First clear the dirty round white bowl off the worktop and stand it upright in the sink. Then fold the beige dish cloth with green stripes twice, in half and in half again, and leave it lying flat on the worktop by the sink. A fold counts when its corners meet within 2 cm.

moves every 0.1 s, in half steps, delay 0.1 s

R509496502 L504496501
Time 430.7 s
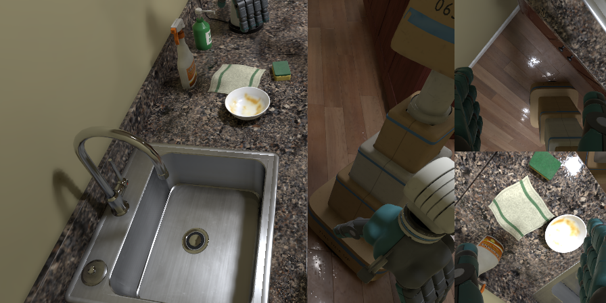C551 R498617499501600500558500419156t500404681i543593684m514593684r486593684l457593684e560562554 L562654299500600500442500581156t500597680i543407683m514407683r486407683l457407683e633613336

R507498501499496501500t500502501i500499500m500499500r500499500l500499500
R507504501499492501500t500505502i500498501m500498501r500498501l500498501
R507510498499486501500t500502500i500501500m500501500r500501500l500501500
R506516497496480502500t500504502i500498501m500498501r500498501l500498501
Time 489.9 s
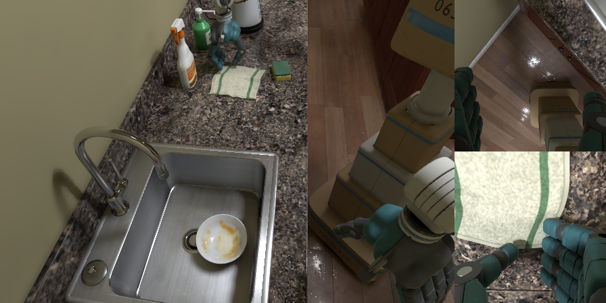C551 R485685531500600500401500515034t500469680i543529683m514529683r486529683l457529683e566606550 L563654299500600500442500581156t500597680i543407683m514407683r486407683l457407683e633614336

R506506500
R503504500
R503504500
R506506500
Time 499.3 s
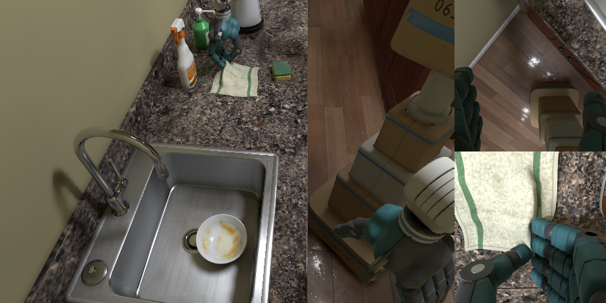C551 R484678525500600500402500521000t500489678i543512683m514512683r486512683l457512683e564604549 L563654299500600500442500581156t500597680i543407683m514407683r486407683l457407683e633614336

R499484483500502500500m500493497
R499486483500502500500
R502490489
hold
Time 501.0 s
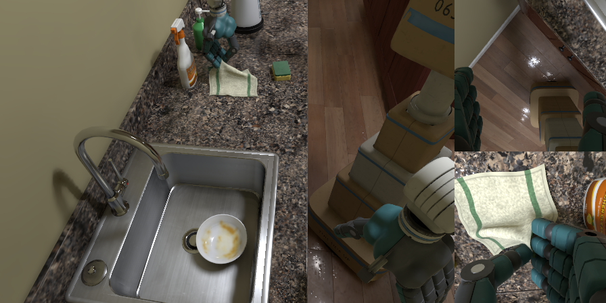C551 R480671514500600500404500529000t500489678i543512683m514512683r486512683l457512683e559604544 L563654299500600500442500581156t500597680i543407683m514407683r486407683l457407683e633614336

R502492474501504501500
R500494473503506500500
R499496475504506498500
R499498475504506498500
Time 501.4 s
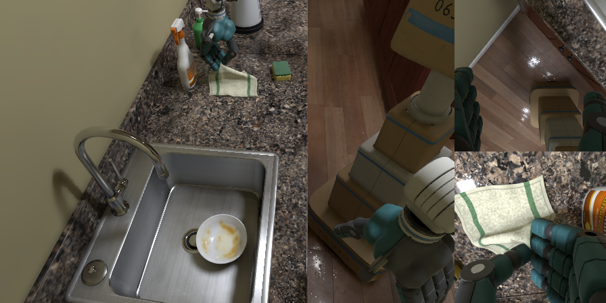C551 R479670508500600502406499533000t500489678i543512683m514512683r486512683l457512683e557608538 L563654299500600500442500581156t500597680i543407683m514407683r486407683l457407683e633614336

R499500475504506498500
R500502473504504498500
R500502476506504500500
R501502479506504500500
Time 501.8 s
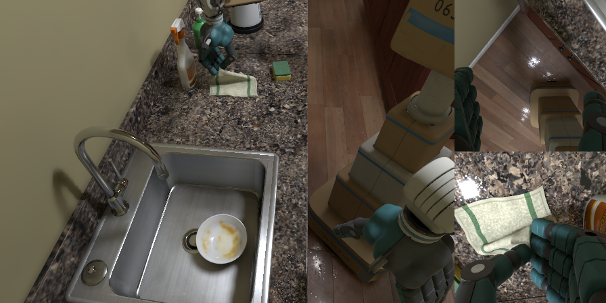C551 R478672503502600505407500536000t500489678i543512683m514512683r486512683l457512683e555611533 L563654299500600500442500581156t500597680i543407683m514407683r486407683l457407683e633614336

R501502484
R501502490503502500500
R503498494
hold
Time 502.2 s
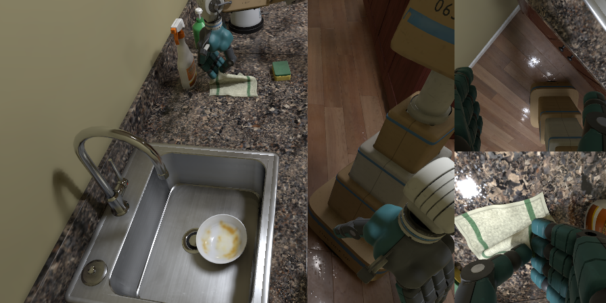C551 R478673500502600508407499538000t500489678i543512683m514512683r486512683l457512683e553614528 L563654299500600500442500581156t500597680i543407683m514407683r486407683l457407683e633614336

R504496501
hold
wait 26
R503496497
R503498494501496499500
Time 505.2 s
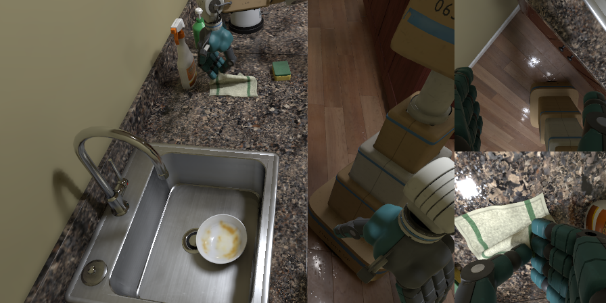C551 R478673500502600508407499538000t500489678i543512683m514512683r486512683l457512683e553614528 L563654299500600500442500581156t500597680i543407683m514407683r486407683l457407683e633614336

R502500491501494499500
R502502489503492500500
R502506486504490498500
R502510483504488498500
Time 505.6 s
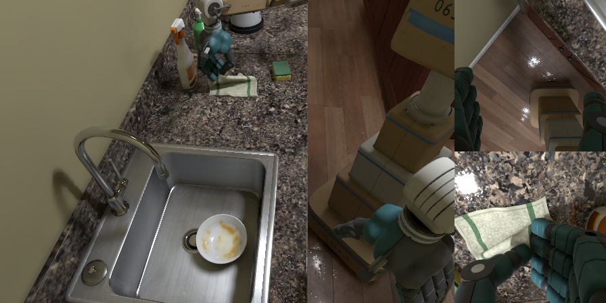C551 R478675498503599510405500532000t500489678i543512683m514512683r486512683l457512683e552616524 L563654299500600500442500581156t500597680i543407683m514407683r486407683l457407683e633614336

R501510484504488498500
R501508487504488498500
R500508489506488500500
R501510490506488500500
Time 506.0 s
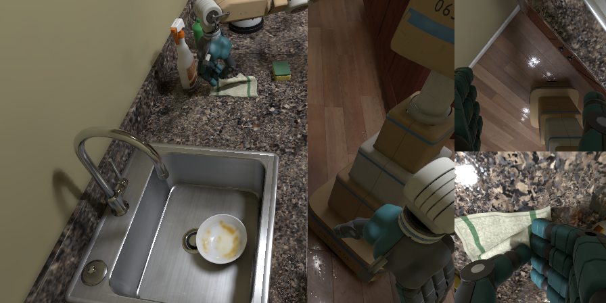C551 R477678495504599514403500523000t500489678i543512683m514512683r486512683l457512683e551618519 L563654299500600500442500581156t500597680i543407683m514407683r486407683l457407683e633614336

R502512491506488500500
R501512493506488500500
R501510493504490501500
R503508494503492500500
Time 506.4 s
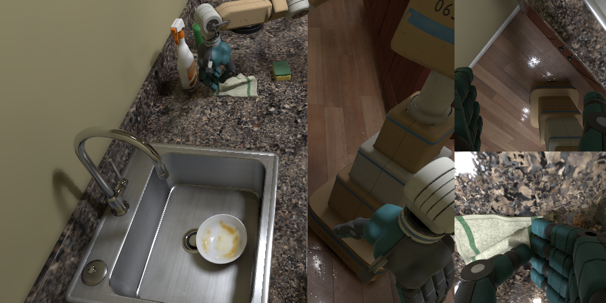C551 R476681493503598518401500515000t500489678i543512683m514512683r486512683l457512683e551620515 L563654299500600500442500581156t500597680i543407683m514407683r486407683l457407683e633614336

R503508497503494500500
R503504500501496501500
hold
R504496501500498500500
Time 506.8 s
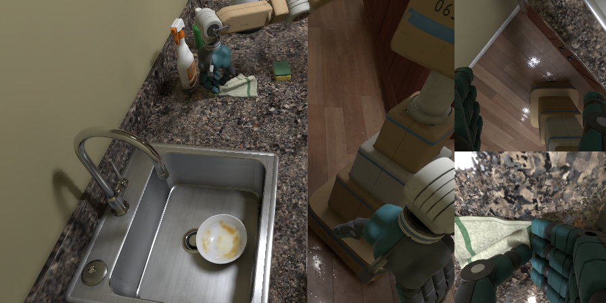C551 R476683493502598519401500511000t500489678i543512683m514512683r486512683l457512683e552622513 L563654299500600500442500581156t500597680i543407683m514407683r486407683l457407683e633614336

hold
R504496498
R504496498
hold
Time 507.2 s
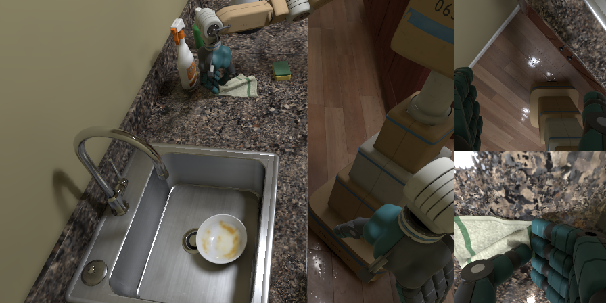C551 R476683493502598519401500511000t500489678i543512683m514512683r486512683l457512683e552622513 L563654299500600500442500581156t500597680i543407683m514407683r486407683l457407683e633614336

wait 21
R504490501
R503486503
R503480508499500501500
R502476513497500500500
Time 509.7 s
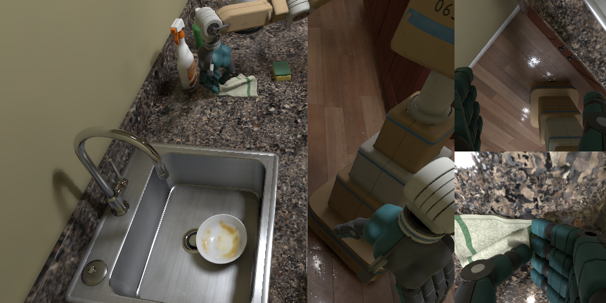C551 R476682493502598519401500510000t500489678i543512683m514512683r486512683l457512683e551621514 L563654299500600500442500581156t500597680i543407683m514407683r486407683l457407683e633614336

R505472515497500500500
R506472514497500500500
R508476518496500502500
R506480520494500500500
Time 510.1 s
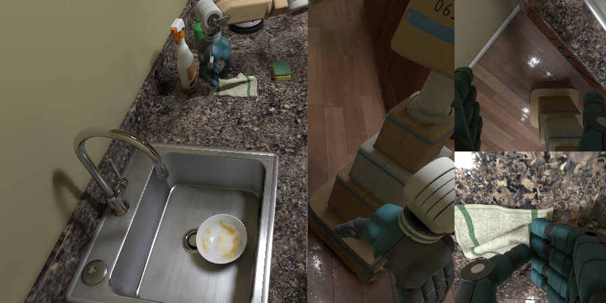C551 R476677496502599517401500510000t500489678i543512683m514512683r486512683l457512683e551619518 L563654299500600500442500581156t500597680i543407683m514407683r486407683l457407683e633614336

R508484521
R506488520497500500500
R506492520497502500500
R508494521497502500500
